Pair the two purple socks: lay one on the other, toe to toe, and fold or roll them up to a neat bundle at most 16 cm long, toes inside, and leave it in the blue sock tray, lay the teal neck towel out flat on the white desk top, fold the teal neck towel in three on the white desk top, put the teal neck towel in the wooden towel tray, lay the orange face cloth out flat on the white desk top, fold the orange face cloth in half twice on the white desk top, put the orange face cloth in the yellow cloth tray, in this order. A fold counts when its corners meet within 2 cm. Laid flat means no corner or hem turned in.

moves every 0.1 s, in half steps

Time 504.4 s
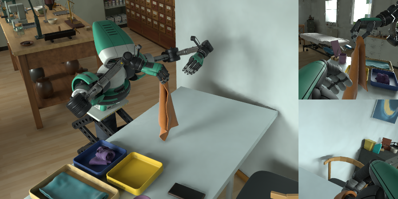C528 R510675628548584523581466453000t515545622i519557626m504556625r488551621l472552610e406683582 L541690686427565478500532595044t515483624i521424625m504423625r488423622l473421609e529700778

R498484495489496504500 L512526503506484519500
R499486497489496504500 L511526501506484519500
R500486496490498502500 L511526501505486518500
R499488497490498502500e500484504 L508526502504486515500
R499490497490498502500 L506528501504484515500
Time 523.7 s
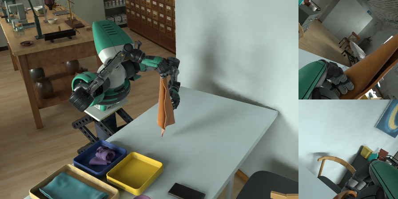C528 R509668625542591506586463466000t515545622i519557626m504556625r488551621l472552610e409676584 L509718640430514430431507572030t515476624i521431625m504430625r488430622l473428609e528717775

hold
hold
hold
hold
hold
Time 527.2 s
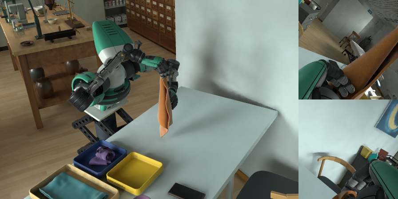C528 R509668625542591506586463466000t515545622i519557626m504556625r488551621l472552610e409676584 L506718639429514430431506572018t515470624i521438625m504436625r488442622l472440609e527721774

hold
hold
hold
L498500499
hold
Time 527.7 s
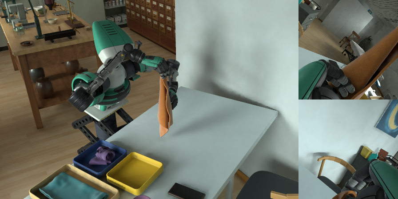C528 R509668625542591506586463466000t515545622i519557626m504556625r488551621l472552610e409676584 L505718639429514430431506572018t515470624i521438625m504436625r488442622l472440609e527721774

hold
hold
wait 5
L496498500504496495500
L495498502506492492500
L495498502509490491500
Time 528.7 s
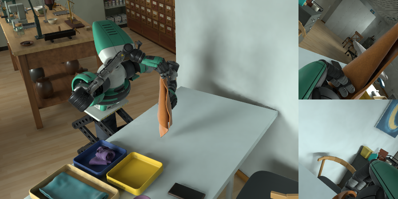C528 R509668625542591506586463466000t515545622i519557626m504556625r488551621l472552610e409676584 L505718639432518429428507569018t515470624i521438625m504436625r488442622l472440609e526724774

L497498501509490491500
L497498501509490491500
L497498501509488491500
L496496500509488491500
L496496500511490492500
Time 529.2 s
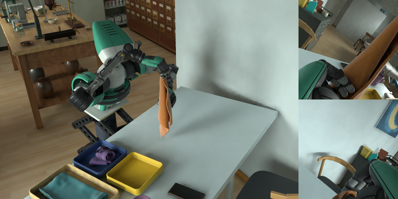C528 R509668625542591506586463466000t515545622i519557626m504556625r488551621l472552610e409676584 L505718639441529425423507563018t515470624i521438625m504436625r488442622l472440609e525728773

L496496500511490492500
L496496500511490492500
L496498500511490492500
L498498499511490492500
hold
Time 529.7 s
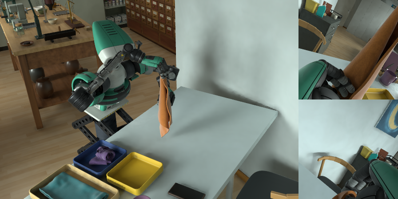C528 R509668625542591506586463466000t515545622i519557626m504556625r488551621l472552610e409676584 L504718639449539423418507557018t515470624i521438625m504436625r488442622l472440609e526730769

L498498499
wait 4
Lt500499500i500501500
L499500497t500493499i500504499m500502500
Lt501485496i500508498m500504499
L498500495t502476492i499512496m500507498
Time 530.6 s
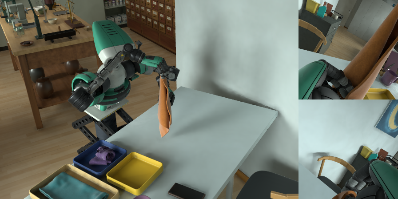C528 R509668625542591506586463466000t515545622i519557626m504556625r488551621l472552610e409676584 L504718639450540423418507557004t516460622i521443624m504439624r488442622l472440609e526730768

Lt503478491i499512496m500507498r500502500l500502500
L499500497i499511496m500506498
Lr500503500l500503500
Lt502483492i500512496m500505498
L500500500m500505498r500502500l500502500
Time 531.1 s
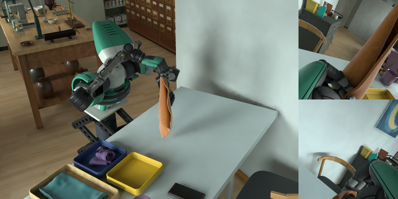C528 R509668625542591506586463466000t515545622i519557626m504556625r488551621l472552610e409676584 L504718638450540423418507557000t516457621i520443624m504443624r488445622l472443609e526731767

Lt502482492i500513495m500506498r500502500l500502500
hold
Li499513495
Lt502481491i499514495m501505498r500501500l500501500
Lr500501500l500501500
Lm501506498
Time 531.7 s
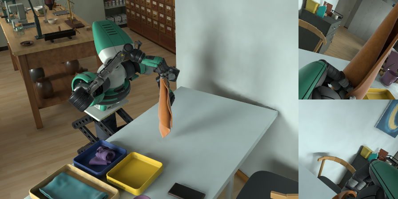C528 R509668625542591506586463466000t515545622i519557626m504556625r488551621l472552610e409676584 L504718638450540423418507557000t516457622i521444625m504445624r488448622l472446609e526731767

Lr500501500l500501500
Lt502480491r500501500
Ll500501500
Li499514495r500501500
Li499515494l500501500
Lt502479490
Lm500507498r500501500
hold
Li497515494l500501500
hold
Lm501506497r500501500
Lt502478490i498516494
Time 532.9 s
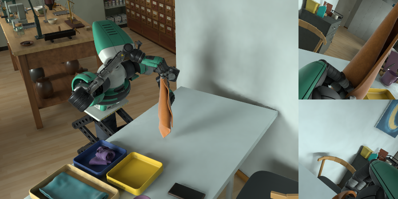C528 R509668625542591506586463466000t515545622i519557626m504556625r488551621l472552610e409676584 L504718638450540423418507557000t516457622i521445626m504446624r488450622l472448609e526731767

hold
Ll500501500
Lt502477489m500507497r500501500
Li499517493
Ll500501500
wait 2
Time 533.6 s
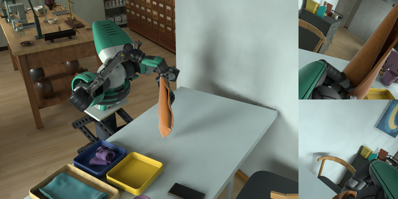C528 R509668625542591506586463466000t515545622i519557626m504556625r488551621l472552610e409676584 L504718638450540423418507557000t517456623i523445626m503447624r488451622l472449609e526731767

hold
hold
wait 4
L500498500501500498500
R501500498 L504498500
R502500496 L508498502502500496500
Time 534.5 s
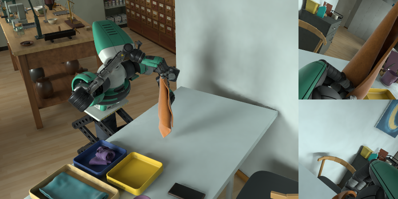C528 R509668625542591506586463466000t515545622i519557626m504556625r488551621l472552610e409676584 L504718638450541423418507557000t517456623i523445626m503447624r488451622l472450609e526731767

R503500493 L512496503502500496500
R505500494 L513494504504502495500
R506500492 L518492504504502495500
R509500491503498499500 L522492504505502494500
R511500487 L527490504505502494500
